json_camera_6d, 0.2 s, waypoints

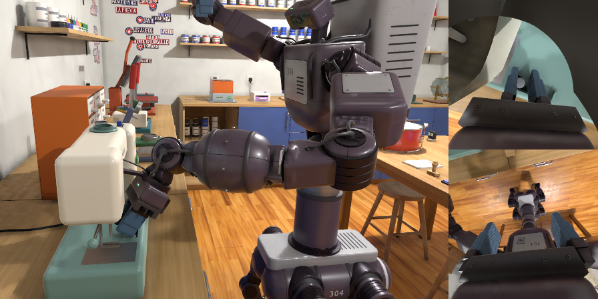R -62 -423 1104, -3 96 26, -17 -26 95, 94. L -204 157 748, -56 83 -1, -40 -26 88, 21. Camera 445, 3 -96 -26
{"right": {"position": [-0.062, -0.423, 1.104], "rotation": [-0.985, 0.017, -0.172, -0.171, -0.262, 0.950], "gripper": 0.094}, "left": {"position": [-0.204, 0.157, 0.748], "rotation": [-0.725, -0.497, -0.478, -0.404, -0.256, 0.878], "gripper": 0.021}}

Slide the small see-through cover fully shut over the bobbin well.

{"right": {"position": [-0.062, -0.423, 1.104], "rotation": [-0.985, 0.017, -0.172, -0.171, -0.262, 0.950], "gripper": 0.094}, "left": {"position": [-0.201, 0.152, 0.750], "rotation": [-0.726, -0.498, -0.474, -0.400, -0.256, 0.880], "gripper": 0.019}}
